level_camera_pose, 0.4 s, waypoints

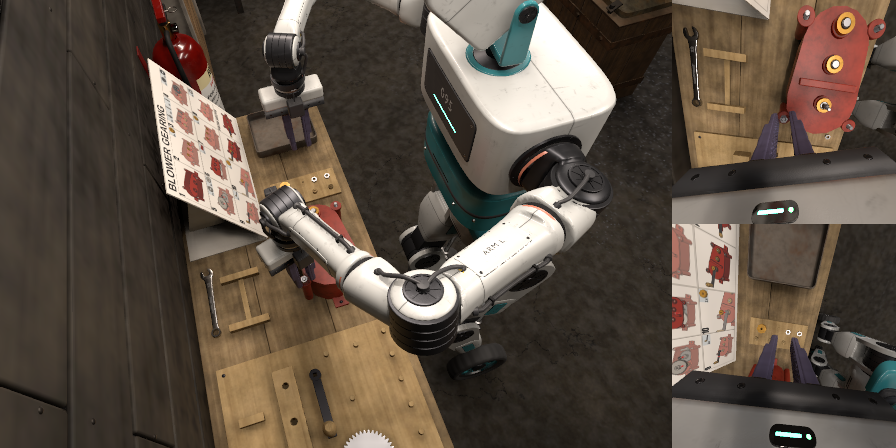R -146 855 764, 0 100 0, 95 0 30, 24. L -133 907 437, 0 100 0, 83 0 56, 21. Base. Camera 1824, -6 85 53, 100 7 0
R464714441500600500595500530024 L467727359500600500583500556021 B500500500

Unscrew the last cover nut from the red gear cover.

L467727359500600500593500464021
